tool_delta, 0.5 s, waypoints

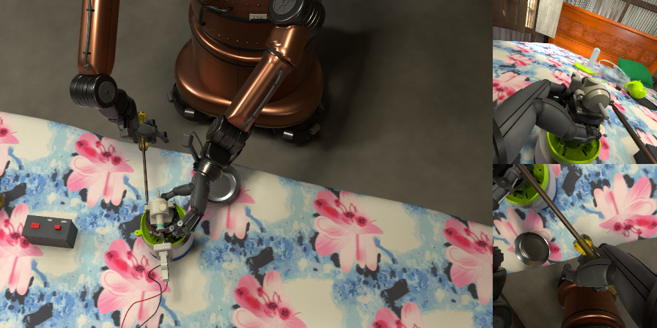R -170 1125 643, 89 44 12, -43 90 -6, 0, tips 26 44 97, 17 33 55, 5 33 55, -8 28 50. L -162 1135 452, -87 34 -36, -38 1 93, 56, tips 14 -4 105, 17 -72 106, 3 -72 105, -11 -76 102. Camera 1273, 1 89 45, 100 -1 0

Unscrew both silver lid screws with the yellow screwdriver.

R501517497462498501500t500501500i500503494m500502494r500504498 L499502501500499501486t500468495i500522497m500511498r500505501
